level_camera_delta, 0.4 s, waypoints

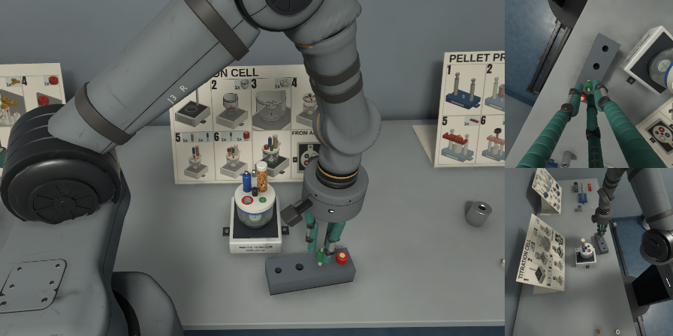R 119 600 407, 0 100 0, -97 0 23, 24. Base. Camera 702, -2 69 73, 100 3 0

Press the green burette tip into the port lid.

R501511500500500500500 B500500500
